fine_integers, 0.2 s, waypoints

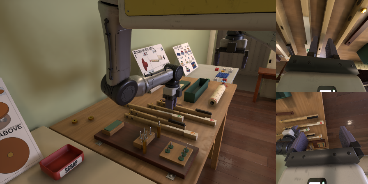R 517 23 270, 0 0 -100, 0 -100 0, 94. L 429 248 50, 0 0 -100, 100 -2 0, 27. Camera -351 -65 455, 78 51 -37, 54 -84 -1
51720,2346,27035,31414,-3,5,9400,42896,24814,4980,-22412,-21974,-55,2659

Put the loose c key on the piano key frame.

51719,2346,27034,31411,-8,4,9400,42897,24816,4280,-22415,-21969,-50,2659
